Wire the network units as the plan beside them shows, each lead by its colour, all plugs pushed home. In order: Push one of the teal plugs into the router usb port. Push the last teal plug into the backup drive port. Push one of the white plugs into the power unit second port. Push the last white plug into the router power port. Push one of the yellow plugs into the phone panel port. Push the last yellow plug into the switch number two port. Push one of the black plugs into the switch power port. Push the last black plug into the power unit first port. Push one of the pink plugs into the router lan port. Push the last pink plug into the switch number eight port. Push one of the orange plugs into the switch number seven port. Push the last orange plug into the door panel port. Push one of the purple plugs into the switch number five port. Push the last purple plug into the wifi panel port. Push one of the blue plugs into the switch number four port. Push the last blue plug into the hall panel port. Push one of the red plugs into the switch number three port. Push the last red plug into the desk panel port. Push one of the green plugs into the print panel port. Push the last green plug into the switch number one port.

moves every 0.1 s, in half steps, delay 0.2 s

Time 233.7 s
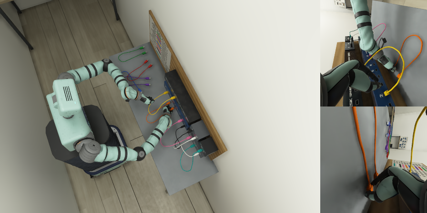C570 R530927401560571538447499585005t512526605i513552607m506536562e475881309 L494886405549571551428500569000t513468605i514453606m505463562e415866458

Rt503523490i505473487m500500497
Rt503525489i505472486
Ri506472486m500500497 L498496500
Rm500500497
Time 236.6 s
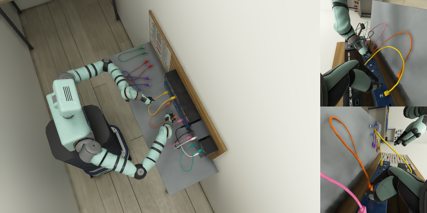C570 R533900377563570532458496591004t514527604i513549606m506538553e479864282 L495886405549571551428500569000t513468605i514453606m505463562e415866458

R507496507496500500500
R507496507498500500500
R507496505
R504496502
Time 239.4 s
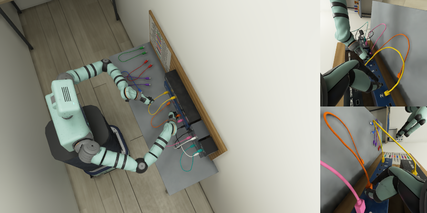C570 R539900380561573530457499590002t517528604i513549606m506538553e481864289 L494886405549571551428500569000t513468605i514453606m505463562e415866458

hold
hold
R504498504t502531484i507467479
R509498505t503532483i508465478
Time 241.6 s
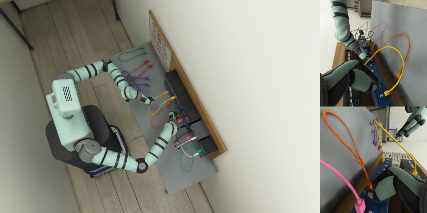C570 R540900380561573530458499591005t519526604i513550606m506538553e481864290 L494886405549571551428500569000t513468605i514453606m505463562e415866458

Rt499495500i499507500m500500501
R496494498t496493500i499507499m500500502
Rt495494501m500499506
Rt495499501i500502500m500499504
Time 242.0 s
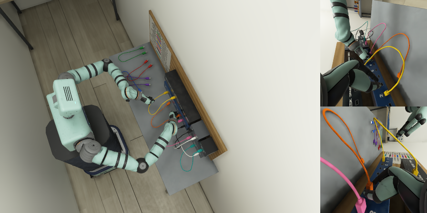C570 R540900380561573530458499591010t519523604i513554606m506538553e481864289 L495886405549571551428500569000t513468605i514453606m505463562e415866458

Rm499500505
Rm499500505
R496494500
R490484501500498500500m500500502
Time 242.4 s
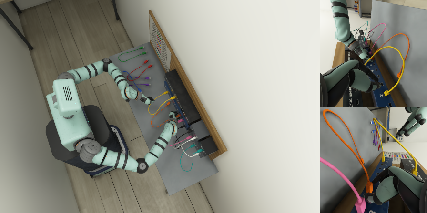C570 R540900380561573530458499591015t513520605i513558606m505537559e481864289 L495886405549571551428500569000t513468605i514453606m505463562e415866458

R482476504t500504500i500496500m500500501
R470492519500494500500t499506500i500494500
R460514536498488500500i500494500
R457530551498488500500i501493500
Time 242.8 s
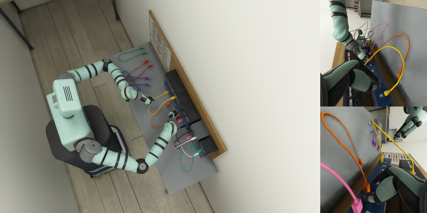C570 R538897381561573531457499590012t513522605i513557606m505536562e481863289 L495886405549571551428500569000t513468605i514453606m505463562e415866458

R458540565500488502500t504509499i500493500
R463548570500486504500t508527497i501493497m500500499
R469554574498484504500i501495497
R472558575501480506500m500500498
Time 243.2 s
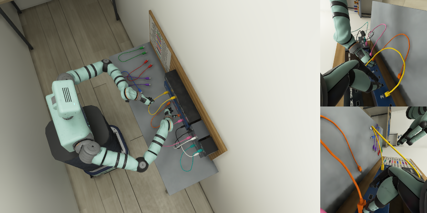C570 R530902389560573534450500587040t499490601i513549606m505536562e481867295 L494886403549570551428500569000t513468605i514453606m505463562e415866458

R505504512498500500500t517549508 B500500500
R524476481t511522499i499505502
Rt503494500i498515503m500500501
R491492489t501483500i498523502m500500502
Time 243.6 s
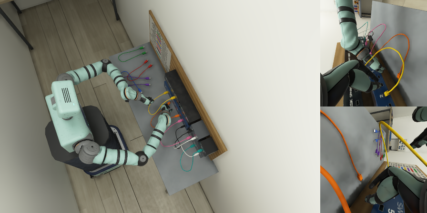C570 R530906395561572532449504586001t511527604i514544603m505536560e481867298 L495887406548571551428500569000t513468605i514453606m505463562e415866458

Rt500482500i499520500
Ri500513500
Rt500494500
Ri500502500
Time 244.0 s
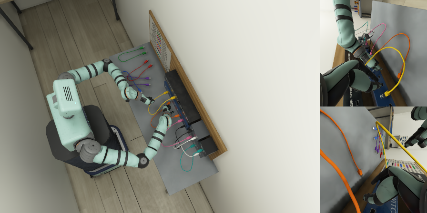C570 R529905393560572534449503586026t512513604i512566605m505536562e481868297 L494886404549571551428500569000t513468605i514453606m505463562e415866458

hold
hold
hold
hold
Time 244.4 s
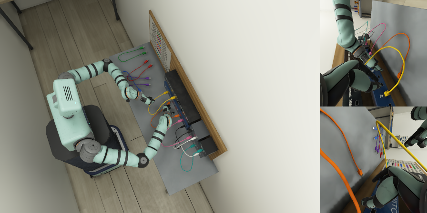C570 R529905394560573534449503586032t512509605i513570605m505536562e481868297 L495886405549571551428500569000t513468605i514453606m505463562e415866458

hold
R493480495502502500500t500504500i500497500
R493460487506504497500t500506500i500495500
R497452474506506497500i500495500
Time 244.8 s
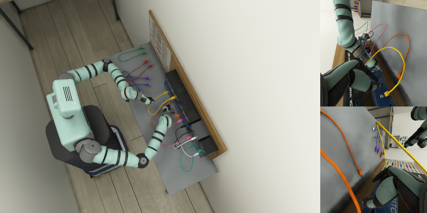C570 R529904393560573534449502586031t512509605i513569605m505536562e481867296 L495886404549571551428500569000t513468605i514453606m505463562e415866458

R504454465504508500500t500505500i500495500
R512462459502508500500t500504500i500495500
R519474454500506500500t500504500i500495500
R524488455500506500500t500504500i500495500
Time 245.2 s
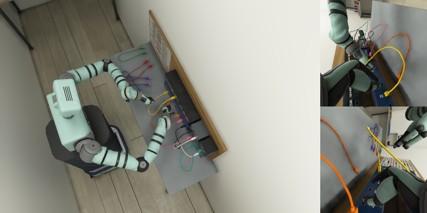C570 R530895387563571533453500588023t512515605i513564605m505536562e481863288 L495886404549571551428500569000t513468605i514453606m505463562e415866458

R524500461500506500500t500504500i500495500
R516500476t500504500i500495500
Rt500505500i500495500
Rt500505500i500495500
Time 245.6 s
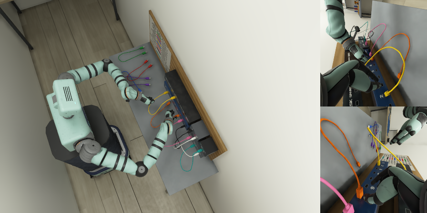C570 R535894378564571530457500590015t512519605i513558605m505536562e480862283 L495886404549571551428500569000t513468605i514453606m505463562e415866458

Rt500505500i500495500
Rt500505500i500495500
Rt500505500i500495500
Rt500505500i501495500
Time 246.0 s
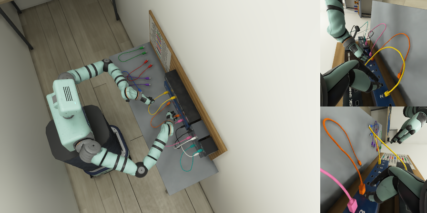C570 R535894378564571530457500590007t513525605i513553606m505536562e480862283 L495886404549571551428500569000t513468605i514453606m505463562e415866458

Rt500502500i500498500
Rt501504498i501495498
Rt500500499i500500499
Rt500495500i500506500
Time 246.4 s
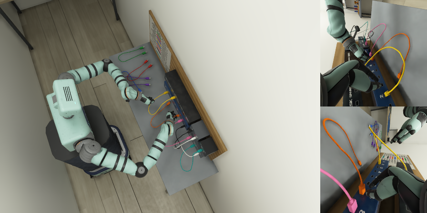C570 R535894378564571530457500590000t513531604i514546605m505536562e480862283 L495886404549571551428500569000t513468605i514453606m505463562e415866458

R496498502t500490501i499512501
Rt500491501
R496496500
hold
hold
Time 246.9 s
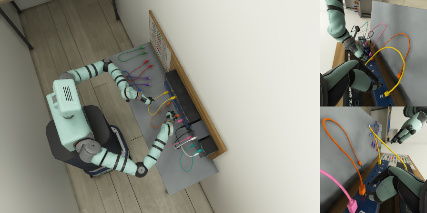C570 R535894378564571530457500590011t513522605i513556605m505537562e480862283 L495886404549571551428500569000t513468605i514453606m505463562e415866458

Ri500501500
hold
R498498500
R500506502
R503514506
R503516506
